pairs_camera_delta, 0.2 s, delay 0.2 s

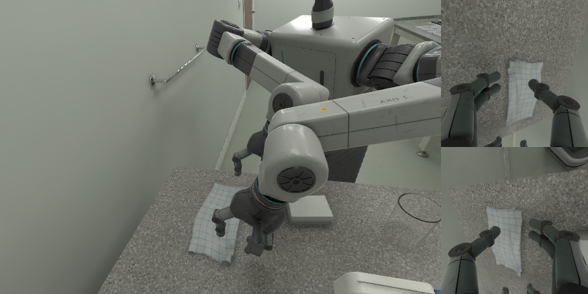R 80 79 582, -28 71 64, 93 38 -2, 47, tips 0 -33 146, 12 31 147, -12 31 147. L 33 186 443, -28 71 65, -92 -38 2, 46, tips 0 32 146, 12 -31 147, -12 -31 147. Camera 1354, -10 -80 -59

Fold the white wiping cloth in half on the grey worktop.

R: position x=+2 y=-40 z=-21 rotation rx=-1.4 ry=+3.3 rz=-4.3 grip=+3 thumb thumb_x=+0 thumb_y=-1 thumb_z=+0 index index_x=+0 index_y=+2 index_z=+0 middle middle_x=+0 middle_y=+2 middle_z=+0 | L: position x=-1 y=-30 z=-32 rotation rx=-1.4 ry=+3.3 rz=-4.3 grip=+4 thumb thumb_x=+0 thumb_y=+2 thumb_z=+0 index index_x=+0 index_y=-2 index_z=+0 middle middle_x=+0 middle_y=-2 middle_z=+0
